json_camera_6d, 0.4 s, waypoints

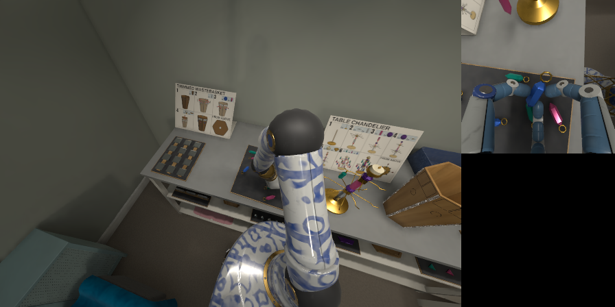R 260 169 763, 58 50 65, -55 82 -15, 24, tips 0 -21 132, 17 10 132, -17 10 133. Base. Head 20 52. Camera 1608, 0 -61 -79
{"arm": {"position": [0.260, 0.169, 0.763], "rotation": [0.603, 0.272, -0.750, -0.551, 0.822, -0.145], "gripper": 0.024, "thumb": [0.000, -0.021, 0.132], "index": [0.017, 0.010, 0.132], "middle": [-0.017, 0.010, 0.133]}, "base": [0.000, 0.000, 0.000], "head": [0.348, 0.908]}

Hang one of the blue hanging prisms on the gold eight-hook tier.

{"arm": {"position": [0.353, 0.184, 0.722], "rotation": [0.513, -0.329, -0.793, -0.089, 0.899, -0.430], "gripper": 0.022, "thumb": [0.000, -0.020, 0.132], "index": [0.017, 0.008, 0.132], "middle": [-0.016, 0.008, 0.132]}, "base": [0.000, 0.000, 0.000], "head": [0.347, 0.908]}
